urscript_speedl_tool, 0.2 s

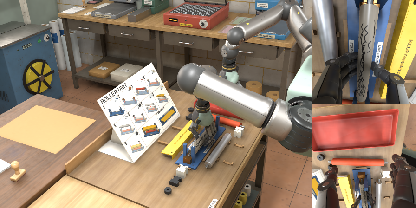R 291 833 1507, 0 100 0, 86 0 -51, 126, tips 0 -75 145, 23 75 146, 0 73 147, -23 74 146. L 152 919 1307, 0 100 0, -86 0 51, 24, tips 0 22 144, 23 -20 146, 0 -20 147, -23 -20 146. Base. Camera 1825, -3 49 87, 100 5 0

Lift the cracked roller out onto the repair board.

speedl(in_tool([0.000, 0.000, 0.000, 0.00, 0.00, 0.00]), a=5) # right
rq_move(0) # right
set_thumb([0.000, 0.000, 0.000]) # right
set_index([0.000, 0.000, 0.000]) # right
set_middle([0.000, 0.000, 0.000]) # right
set_ring([0.000, 0.000, 0.000]) # right
speedl(in_tool([0.002, -0.001, -0.065, 0.00, 0.00, 0.00]), a=5) # left
rq_move(236) # left
set_thumb([0.000, 0.000, 0.000]) # left
set_index([0.000, 0.000, 0.000]) # left
set_middle([0.000, 0.000, 0.000]) # left
set_ring([0.000, 0.000, 0.000]) # left
set_base([0.000, 0.000, 0.00])
